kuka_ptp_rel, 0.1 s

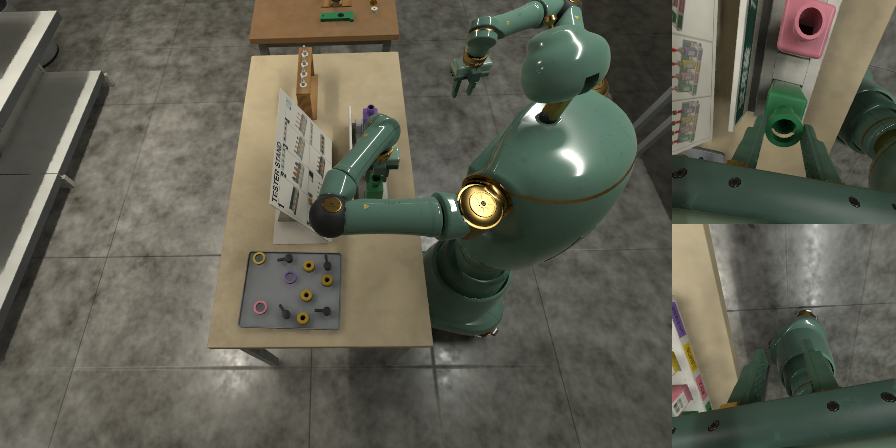R joints 105 58 -88 131 -120 115 -109, 371 -223 201, 0 0 -100, -58 -81 0, 40. L joints 110 53 -102 132 124 -100 63, 370 201 159, 0 0 -100, -71 -70 0, 39. Torso joints 306. Base. Camera 6 709 1071, 34 -31 -89, -72 -70 -3

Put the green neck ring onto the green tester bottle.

L: PTP_REL {A1 -0.21, A2 -0.02, A3 -0.04, A4 -0.06, A5 -0.27, A6 0.10, A7 -0.06}
L: GRIP(34.6)
